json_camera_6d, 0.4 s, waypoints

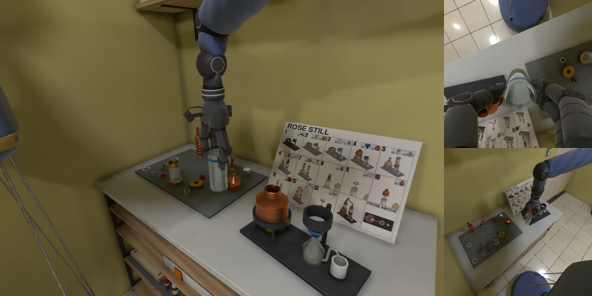R -15 31 686, 4 91 41, -41 -36 84, 46, tips 0 -34 176, 15 34 178, -15 35 178. Base. Camera 535, -5 -92 -38
{"arm": {"position": [-0.015, 0.031, 0.686], "rotation": [-0.913, 0.204, -0.354, -0.406, -0.362, 0.839], "gripper": 0.046, "thumb": [0.000, -0.034, 0.176], "index": [0.015, 0.034, 0.178], "middle": [-0.015, 0.035, 0.178]}, "base": [0.000, 0.000, 0.000]}

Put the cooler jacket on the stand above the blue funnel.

{"arm": {"position": [0.083, 0.045, 0.563], "rotation": [-0.868, 0.234, -0.439, -0.495, -0.330, 0.804], "gripper": 0.031, "thumb": [0.000, -0.021, 0.172], "index": [0.015, 0.023, 0.176], "middle": [-0.015, 0.025, 0.176]}, "base": [0.000, 0.000, 0.000]}
